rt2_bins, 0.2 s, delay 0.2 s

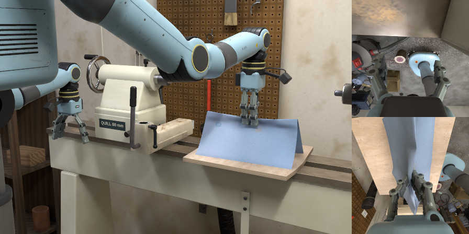R 617 -348 1022, 0 0 -100, -100 0 0, 3. L 502 241 909, 0 0 -100, 0 -100 0, 104. Camera -486 -761 1297, 84 50 -22, 51 -86 0

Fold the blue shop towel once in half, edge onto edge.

0 137 128 139 129 126 128 255 128 128 128 128 128 128 0
